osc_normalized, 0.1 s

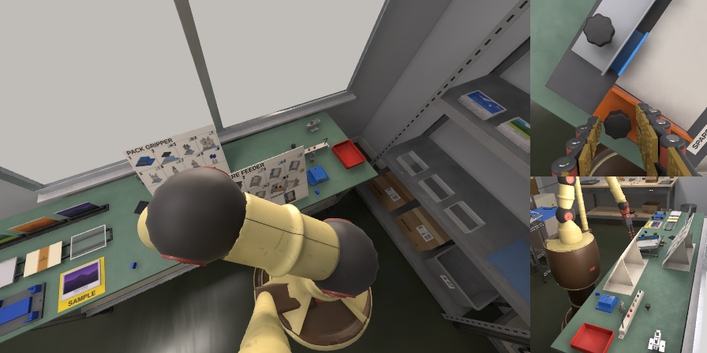R 227 457 95, 20 6 -98, 79 -61 12, 38. Base. Camera 37 189 948, 47 -7 -88, -13 -99 0

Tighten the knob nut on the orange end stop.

[0.000, 0.002, -0.003, -0.015, -0.008, 0.089, 0.42, 0.000, 0.000, 0.000]
